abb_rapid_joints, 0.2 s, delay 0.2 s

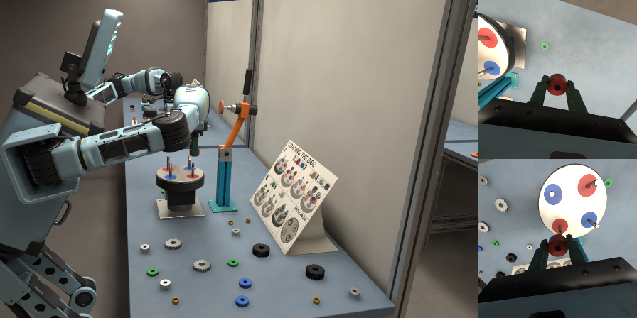R joints 132 5 -85 77 -78 99 -106, 504 28 251, 0 0 -100, 0 100 0, 35. L joints 142 59 -95 110 -74 100 -129, 459 305 254, 1 0 -100, 0 100 0, 35. Torso joints 392. Base. Camera 247 -1392 719, 27 91 -32, 96 -27 6
T_ROB_R: MoveAbsJ [131.6,5.3,-84.8,77.3,-78.1,99.4,-106.4], vmax, fine, tool0;
T_ROB_R: g_MoveTo 34.7;
T_ROB_L: MoveAbsJ [141.8,59.0,-95.2,109.6,-73.6,100.0,-128.7], vmax, fine, tool0;
T_ROB_L: g_MoveTo 34.7;
Set_torso [391.9];
Set_base [0.0,0.0,0.0];

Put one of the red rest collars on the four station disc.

T_ROB_R: MoveAbsJ [131.5,3.9,-84.8,76.1,-78.3,99.1,-106.2], vmax, fine, tool0;
T_ROB_R: g_MoveTo 0.2;
T_ROB_L: MoveAbsJ [142.0,59.5,-94.9,110.4,-73.1,100.4,-128.2], vmax, fine, tool0;
T_ROB_L: g_MoveTo 0.3;
Set_base [-0.1,0.1,0.0];
